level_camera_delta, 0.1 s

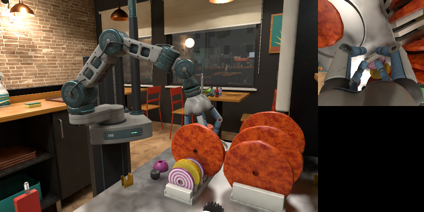R 175 261 776, 31 95 -1, -19 5 -98, 40, tips 0 -30 157, 30 0 157, 0 29 157, -30 0 157. Base. Camera 382, 0 19 98, 100 3 0

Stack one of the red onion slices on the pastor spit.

R485491491474492521501t500500500i500500500m500500500r500500500 B500500500
